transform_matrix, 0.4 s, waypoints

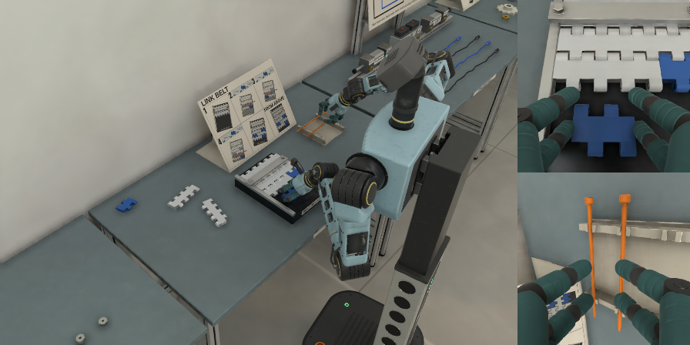R 479 -445 82, 57 -10 -82, -81 14 -57, 20, tips 19 -18 131, 19 18 131, -19 18 131, -19 -18 131. L 380 11 69, 63 -11 -77, -18 -98 0, 44, tips 19 30 131, 19 -30 131, -19 -36 132, -19 36 132. Base. Camera -248 1155 1327, 41 -62 -67, -83 -55 0
right matrix: -0.172 -0.806 0.566 0.479 -0.985 0.142 -0.098 -0.445 -0.001 -0.575 -0.818 0.082; gripper: 0.020; thumb: 0.019 -0.018 0.131; index: 0.019 0.018 0.131; middle: -0.019 0.018 0.131; ring: -0.019 -0.018 0.131
left matrix: 0.756 -0.176 0.630 0.380 -0.135 -0.984 -0.113 0.011 0.640 0.001 -0.768 0.069; gripper: 0.044; thumb: 0.019 0.030 0.131; index: 0.019 -0.030 0.131; middle: -0.019 -0.036 0.132; ring: -0.019 0.036 0.132
base: 0.000 0.000 0.000

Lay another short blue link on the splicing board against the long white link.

right matrix: -0.174 -0.808 0.562 0.479 -0.985 0.143 -0.098 -0.445 -0.001 -0.571 -0.821 0.082; index: 0.019 0.018 0.130; middle: -0.019 0.018 0.132; ring: -0.019 -0.017 0.130
left matrix: 0.757 -0.176 0.630 0.380 -0.134 -0.984 -0.113 0.011 0.640 0.001 -0.768 0.066; gripper: 0.048; thumb: 0.019 0.037 0.131; index: 0.019 -0.037 0.131; middle: -0.019 0.003 0.119; ring: -0.019 -0.002 0.119
